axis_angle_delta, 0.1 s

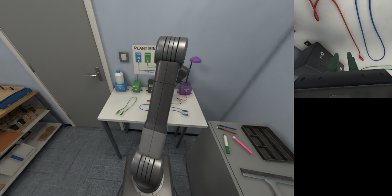R 611 -161 979, 20 30 -93, -87 50 -2, 24. Base. Head 1 41. Camera -83 1 1506, 76 2 -65, 2 -100 0

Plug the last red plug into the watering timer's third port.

position: -0.4 5.8 -0.5; rotation: 0.00 0.00 1.00 15.5
base: 0.0 0.0 0.0
